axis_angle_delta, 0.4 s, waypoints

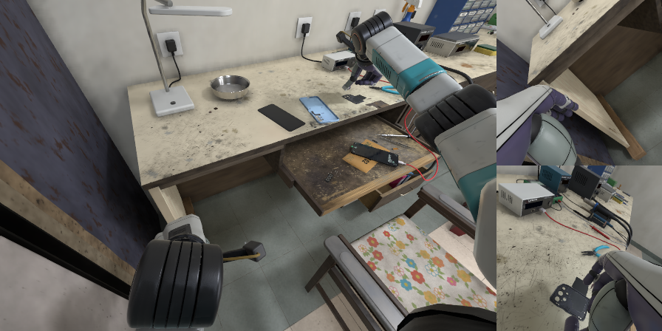R 590 -671 949, 20 3 -98, 10 -99 0, 26, tips 16 17 107, 16 79 105, 6 37 86, -8 31 78, -19 32 71. L 312 -16 860, 0 0 -100, -100 0 0, 93, tips 15 10 122, 21 -103 119, 4 -105 123, -13 -106 119, -28 -101 98. Camera 130 -36 1265, 63 -31 -72, -44 -90 0

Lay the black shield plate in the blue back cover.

right position: 1.9 -2.2 -4.8; rotation: 0.05 -0.08 -1.00 3.6; gripper: 2.6; thumb: 0.0 0.0 0.0; index: 0.0 0.0 0.0; middle: 0.0 0.0 0.0; little: 0.0 0.1 0.0
left position: 0.0 0.0 -0.1
